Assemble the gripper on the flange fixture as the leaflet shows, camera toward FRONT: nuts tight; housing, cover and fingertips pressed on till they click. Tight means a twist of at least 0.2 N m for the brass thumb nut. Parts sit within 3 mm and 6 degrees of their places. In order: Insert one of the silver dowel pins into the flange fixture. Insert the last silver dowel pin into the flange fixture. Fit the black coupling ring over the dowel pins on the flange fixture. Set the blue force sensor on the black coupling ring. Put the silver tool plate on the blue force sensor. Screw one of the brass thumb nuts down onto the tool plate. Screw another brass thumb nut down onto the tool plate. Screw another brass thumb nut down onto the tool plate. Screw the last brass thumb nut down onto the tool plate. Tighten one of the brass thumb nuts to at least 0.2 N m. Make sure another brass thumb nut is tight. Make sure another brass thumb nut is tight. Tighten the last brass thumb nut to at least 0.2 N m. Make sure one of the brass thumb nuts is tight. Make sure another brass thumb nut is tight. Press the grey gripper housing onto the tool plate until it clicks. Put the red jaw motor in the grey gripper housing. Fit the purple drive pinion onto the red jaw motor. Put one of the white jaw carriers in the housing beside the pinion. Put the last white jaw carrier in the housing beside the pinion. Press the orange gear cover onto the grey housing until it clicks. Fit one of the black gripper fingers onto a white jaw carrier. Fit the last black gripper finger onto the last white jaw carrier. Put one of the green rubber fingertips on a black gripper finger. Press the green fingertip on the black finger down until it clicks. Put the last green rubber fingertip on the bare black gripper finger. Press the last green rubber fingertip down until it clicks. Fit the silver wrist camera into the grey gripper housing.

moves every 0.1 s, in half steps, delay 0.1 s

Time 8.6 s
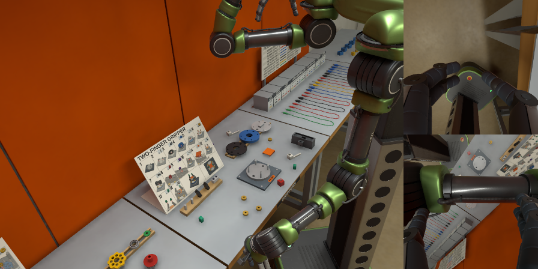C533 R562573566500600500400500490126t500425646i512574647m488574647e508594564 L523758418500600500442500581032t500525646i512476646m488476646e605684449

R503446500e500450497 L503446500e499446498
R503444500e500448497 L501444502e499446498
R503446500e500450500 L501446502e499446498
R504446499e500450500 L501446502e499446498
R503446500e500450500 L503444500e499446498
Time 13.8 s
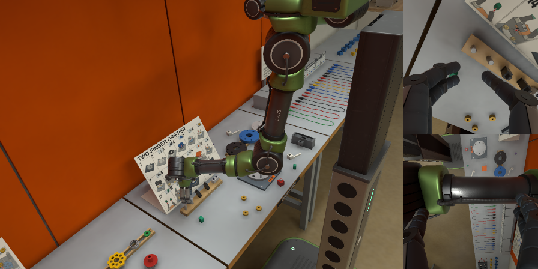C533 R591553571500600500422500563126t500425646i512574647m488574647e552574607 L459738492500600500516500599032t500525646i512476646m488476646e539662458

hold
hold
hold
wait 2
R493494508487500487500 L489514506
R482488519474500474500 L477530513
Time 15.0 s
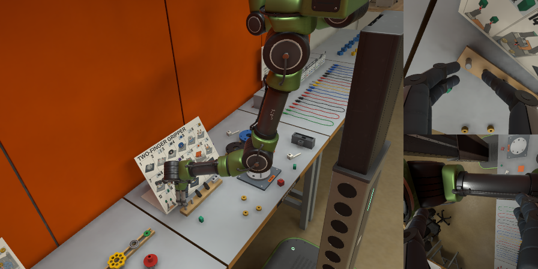C533 R586545576542582460435557550126t500425646i512574647m488574647e554595605 L454746496501600500516500599032t500525646i512476646m488476646e531661460

R505392503406500396500 L503498497501498502500
R491380515406500396500
R474378529407500395500
R454386545409498396500
R438400557409498396500
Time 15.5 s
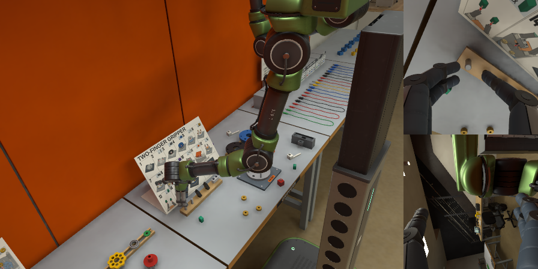C533 R584521579573501432495600497126t500425646i512574647m488574647e562620597 L454746495500600500515500599032t500525646i512476646m488476646e531661459

R420422572409498396500
R404444585407498395500
R386480597406498393500
R372512609407498395500
R363552613415498401500
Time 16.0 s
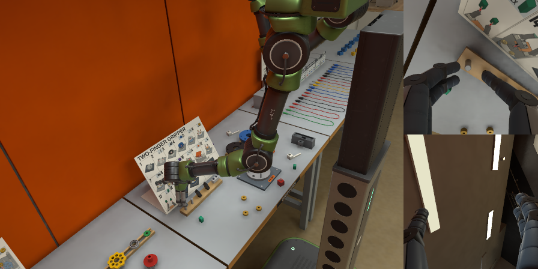C533 R564509597544419460557559443126t500425646i512574647m488574647e577642583 L454746495500600500515500599032t500525646i512476646m488476646e531661459

R359584611423500411500
R357614600435506416500
R359632586447514422500
R367644564464526421500
R374650545480536418500
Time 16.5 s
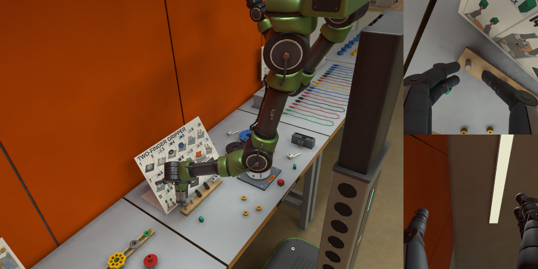C533 R533530618488401501568491427126t500425646i512574647m488574647e589653569 L454746495500600500515500599032t500525646i512476646m488476646e531661460

R380662530498546409500
R385674520511550402500
R394682516521548398500
R408686513526544399500
R423688513529536402500
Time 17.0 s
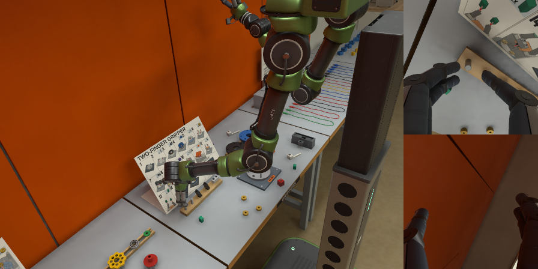C533 R509565623432427510524465409126t500425646i512574647m488574647e598659560 L454746495500600500515500599032t500525646i512476646m488476646e531661460

R438690512529530405500
R453696512527524406500
R466704512527520403500
R483712511526516402500
R499716508528512401500
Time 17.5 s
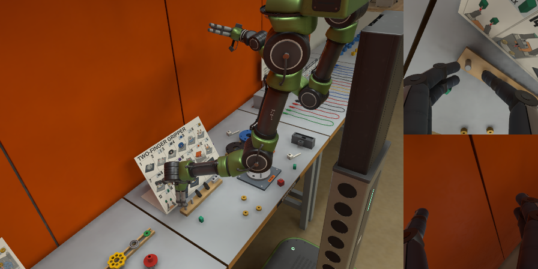C533 R498606626403481515488480403126t500425646i512574647m488574647e605661553 L454746495500600500515500599032t500525646i512476646m488476646e531661460

R517718505525508400500
R533716499523504402500
R546702496520500407500
R558686492517496412500
R571678486512492413500
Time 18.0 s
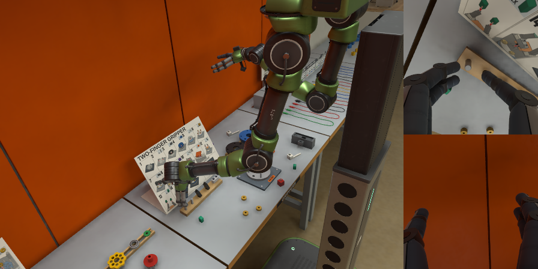C533 R503649626411542520482507402126t500425646i512574647m488574647e611662548 L454746495500600500515500599032t500525646i512476646m488476646e531661460

R586680482509490413500
R607686473506488408500
R622686466502486406500
R628672458497486410500
R629654453492486419500
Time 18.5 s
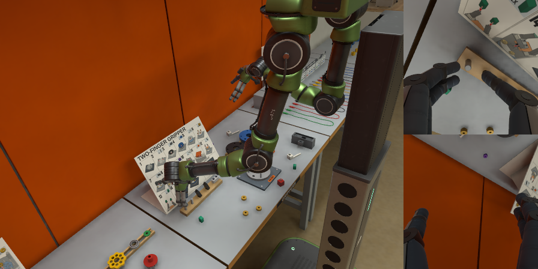C533 R524687621450585516498518402126t500425646i512574647m488574647e618663542 L454746495500600500515500599032t500525646i512476646m488476646e531661460

R625636448488488430500
R623622445484492439500
R608602446483494447500
R592580452483496457500
R573560459486498467500
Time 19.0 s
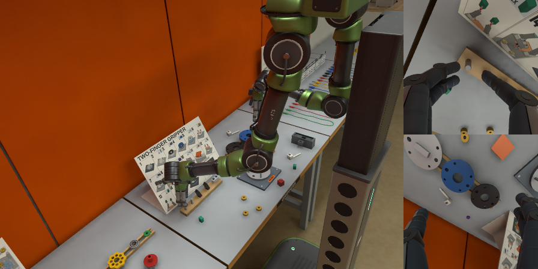C533 R548711611489599505510506401126t500425646i512574647m488574647e624663537 L454746495500600500515500599032t500525646i512476646m488476646e531661460

R558546466488500476500
R538528477493500485500
hold
R509504495
hold
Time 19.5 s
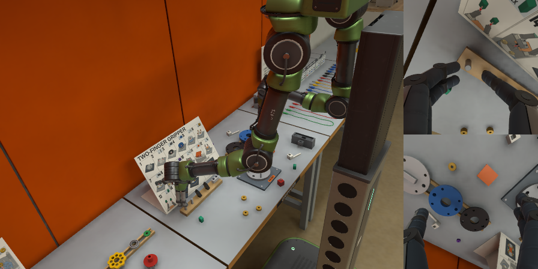C533 R556717606500600500511500401126t500425646i512574647m488574647e626662535 L454746495500600500515500599032t500525646i512476646m488476646e531661460

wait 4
L503500500
R503498500
hold
hold
hold
R503498497 L500514497
L499528496
L499540496501500502500
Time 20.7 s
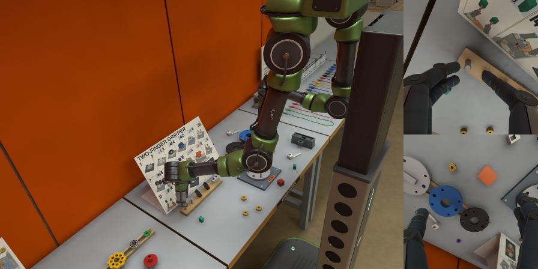C533 R556717606500600500511500401126t500425646i512574647m488574647e626662535 L454747495500600500515500599032t500525646i512476646m488476646e530661460

L500540497
L502528499
hold
L502504499
hold
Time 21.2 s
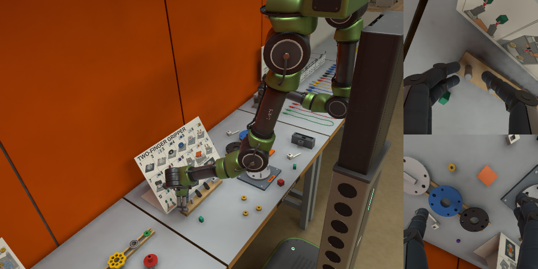C533 R556717606500600500511500401126t500425646i512574647m488574647e627662535 L454753495500600501515499599032t500525646i512476646m488476646e528660460

hold
hold
Lt500495500i500505500m500505500
hold
Lt500495500
Lt500495500i500505500m500505500
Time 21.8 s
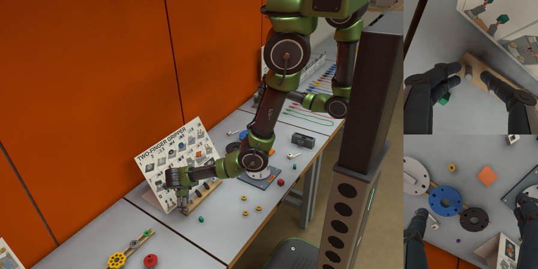C533 R556717606500600500511500401126t500425646i512574647m488574647e627662535 L454754495499600501515499599024t500521646i512480646m488480646e527660460

Lt500495500i500505500m500505500
Lt500495500
Lt500495500i500505500m500505500
Lt500495500i500505500m500505500
Lt500495500i500505500m500505500
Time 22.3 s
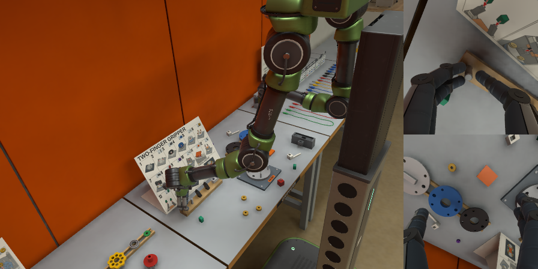C533 R556717606500600500511500401126t500425646i512574647m488574647e627662535 L454754495499600501515499599011t500514646i512486646m488486646e527660460

Lt500495500i500505500m500505500
Lt500495500i500505500m500505500
Lt500497500i500505500m500505500
Lt500500499i500506500m500505500
Lt500496498i500502499m500502499
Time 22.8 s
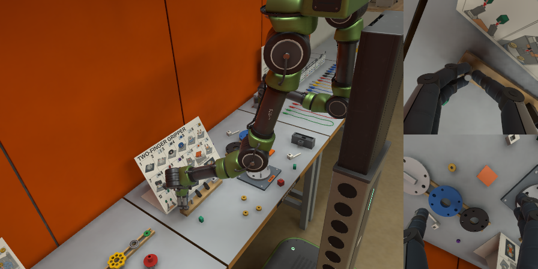C533 R556717606500600500511500401126t500425646i512574647m488574647e627662535 L454753495499600501515499599002t500510646i512491647m488491647e528660460

Lt500495498i500502498m500502498
Lt500493498i500503498m500502498
hold
hold
L502478499
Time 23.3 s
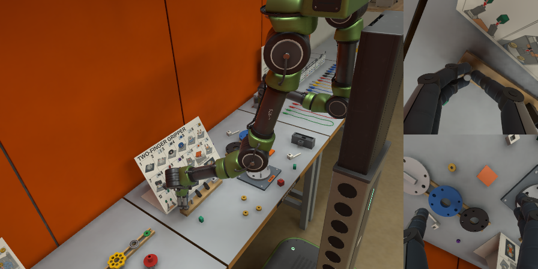C533 R556717606500600500511500401126t500425646i512574647m488574647e627662535 L454754495499600501515499599000t500508646i512491647m488492646e528660460

L506460501
L522452502
L552456507
L591464514
L624470523
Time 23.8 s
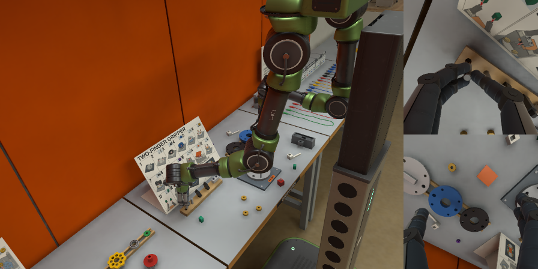C533 R556717606500600500511500401126t500425646i512574647m488574647e627662535 L458747496499600501515499599000t500508646i512491647m488492646e537662458

L649474532
L658478540
L661482547
L659486554
L655490562
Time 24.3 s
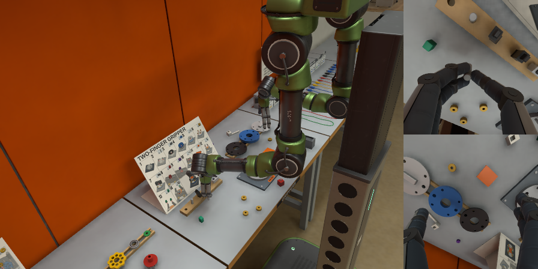C533 R556717606500600500511500401126t500425646i512574647m488574647e626662535 L487742503499600500515500599000t500508646i512491647m488492646e562662449

L650492572500500497500
L643494582
L638498592
L630502604
L622504613
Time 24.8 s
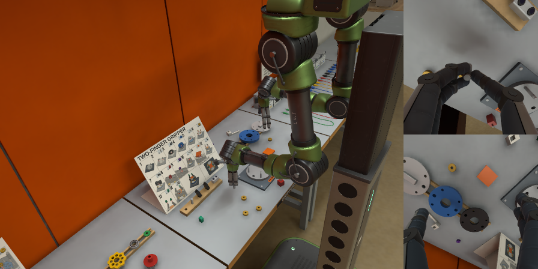C533 R556717606500600500511500401126t500425646i512574647m488574647e626662535 L516741518500600499515501599000t500508646i512491647m488492646e563660436

L604508614
L588514606
L563518585
L542520561
L522516534
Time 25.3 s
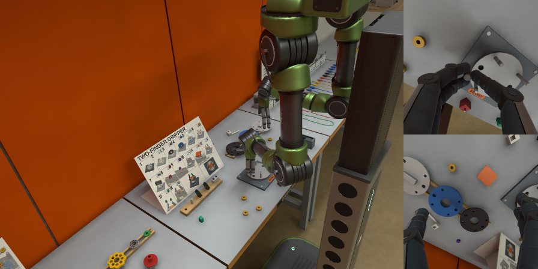C533 R556717606500600500511500401126t500425646i512574647m488574647e626662535 L534744539500600500515500599000t500508646i512491647m488492646e553662443

hold
hold
hold
hold
L503500500497502503500
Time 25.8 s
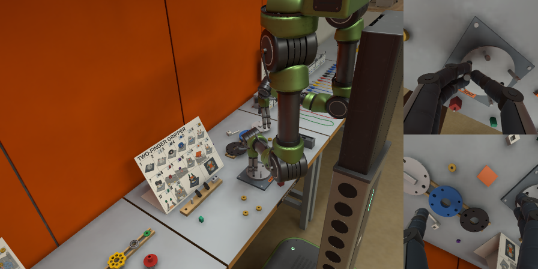C533 R556717606500600500511500401126t500425646i512574647m488574647e626662535 L536745542500600500515500599000t500508646i512491647m488492646e552662445

L504502502492502506500
L505504503491500508500
L504508502
L503510500
L502512499498500501500
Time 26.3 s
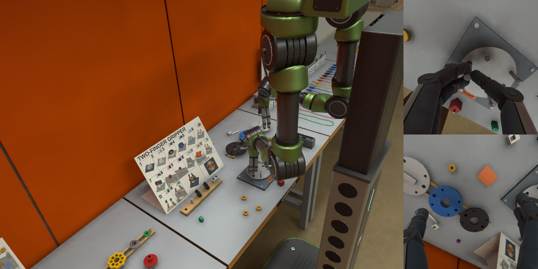C533 R556717606500600500511500401126t500425646i512574647m488574647e626662535 L536747542497600496515505599000t500508646i512491647m488492646e551662447

L502514499
L500514497
L500514497
L500514497
L502514499
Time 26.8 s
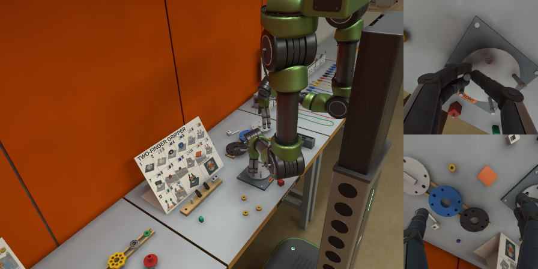C533 R556717606500600500511500401126t500425646i512574647m488574647e626662535 L536749542497600495515505599000t500508646i512491647m488492646e551662448

L502514499
L502512499
hold
hold
hold
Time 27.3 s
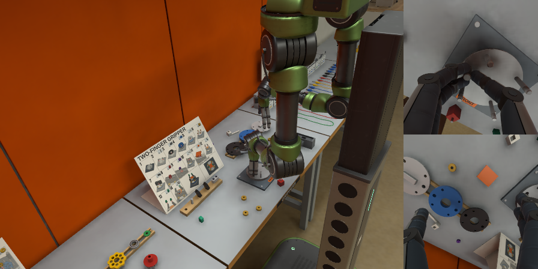C533 R556717606500600500511500401126t500425646i512574647m488574647e626662535 L536752542497600495515505599000t500508646i512491647m488492646e551663449

hold
Lt500498499i500503499m500502500
Lt500503499i500498499m500497500
Lt500510500i500492499m500491500
Lt500511500i500491500m500490500
Li500491500m500490500
hold
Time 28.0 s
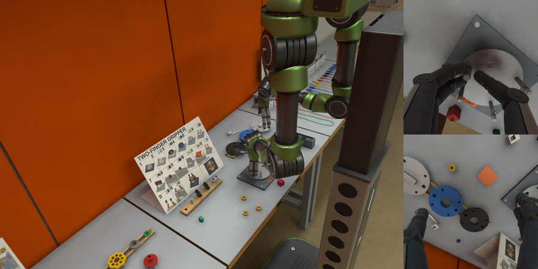C533 R556717606500600500511500401126t500425646i512574647m488574647e626662535 L536752542497600495515505599016t500517645i512484646m488484647e551663449

Li500498500m500498500
hold
L502486499
L502466499
L489450493500498500500
